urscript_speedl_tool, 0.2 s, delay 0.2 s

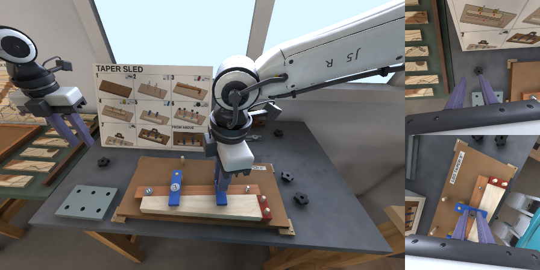R 47 351 209, 0 100 0, 19 0 -98, 23. L -365 327 328, 0 100 0, 100 0 2, 35. Base. Camera 441, 0 67 74, 100 0 0

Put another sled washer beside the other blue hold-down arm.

speedl(in_tool([0.000, 0.001, 0.034, 0.00, 0.00, 0.00]), a=5) # right
rq_move(255) # right
speedl(in_tool([0.000, 0.000, 0.000, 0.00, 0.00, 0.00]), a=5) # left
rq_move(185) # left
set_base([0.000, 0.000, 0.00])
